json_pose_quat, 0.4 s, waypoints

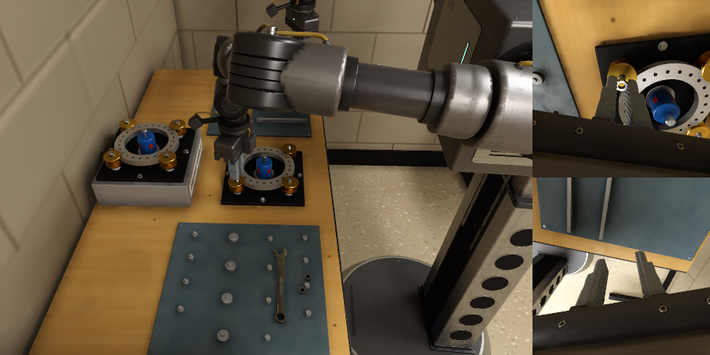R 410 -383 160, 0 0 -100, 50 -87 0, 36. L 536 37 70, 1 0 -100, -27 -96 0, 12. Base. Camera 399 752 727, 7 -73 -68, -100 -10 0
{"right": {"position": [0.410, -0.383, 0.160], "rotation": [0.002, -0.966, -0.257, 0.000], "gripper": 0.036}, "left": {"position": [0.536, 0.037, 0.070], "rotation": [0.000, 0.991, -0.134, 0.005], "gripper": 0.012}, "base": [0.000, 0.000, 0.000]}

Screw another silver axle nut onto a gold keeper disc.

{"right": {"position": [0.410, -0.383, 0.159]}, "left": {"position": [0.535, 0.036, 0.067], "gripper": 0.000}}
